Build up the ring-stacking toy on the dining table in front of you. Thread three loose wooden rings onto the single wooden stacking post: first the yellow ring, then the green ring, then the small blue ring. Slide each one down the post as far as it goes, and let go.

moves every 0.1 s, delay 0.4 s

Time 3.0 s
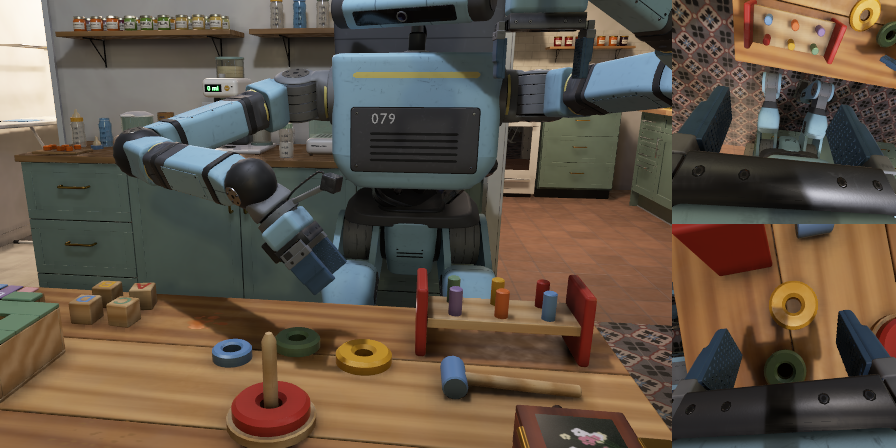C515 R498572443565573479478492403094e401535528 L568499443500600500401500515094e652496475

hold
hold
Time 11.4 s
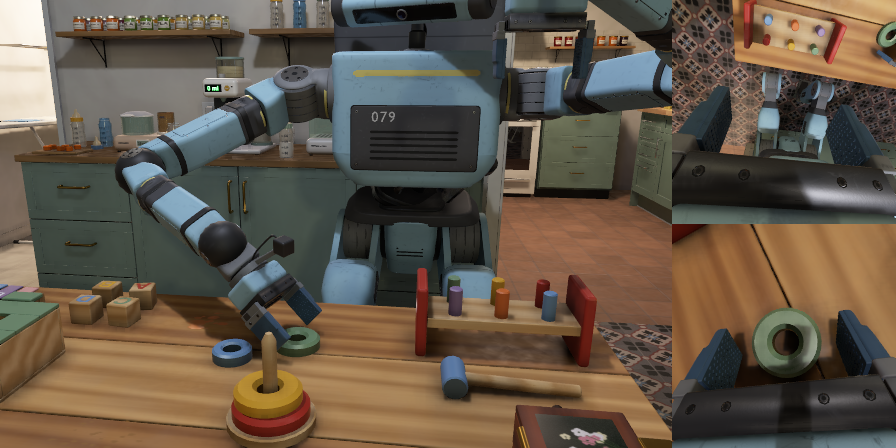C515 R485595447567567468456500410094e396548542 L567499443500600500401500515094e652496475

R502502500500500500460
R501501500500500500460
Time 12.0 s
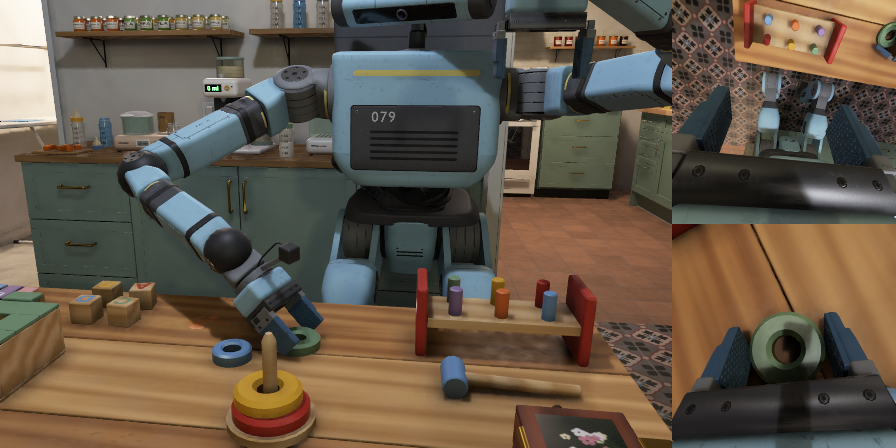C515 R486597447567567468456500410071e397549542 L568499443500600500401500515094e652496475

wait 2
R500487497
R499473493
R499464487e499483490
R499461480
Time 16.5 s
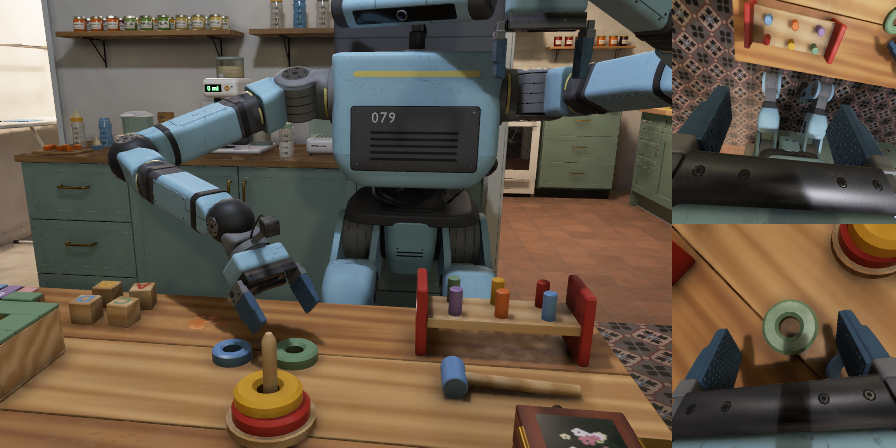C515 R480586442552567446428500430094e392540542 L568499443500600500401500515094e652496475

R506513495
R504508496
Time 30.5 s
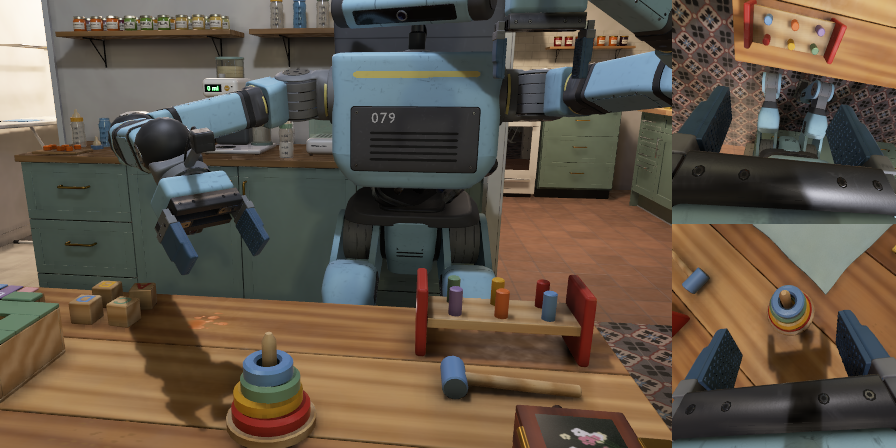C515 R465552412551567447428500430094e400528527 L567499443500600500401500515094e652496475

done
